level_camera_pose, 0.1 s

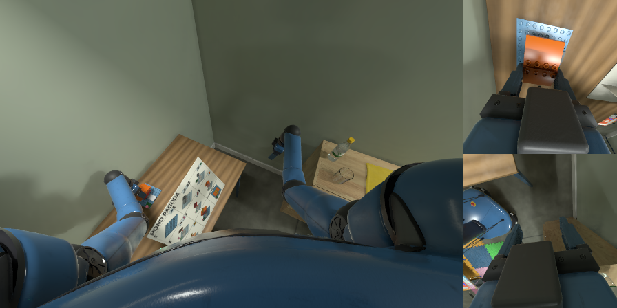R 260 814 516, -18 98 10, 47 0 88, 78. L -542 897 284, 0 100 0, 92 0 -39, 62. Base. Camera 1750, 0 85 53, 100 0 0
R565704379482598510547500588078 L365724321500600500592500461062 B500500500

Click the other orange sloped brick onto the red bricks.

L365725321500600500592500461049
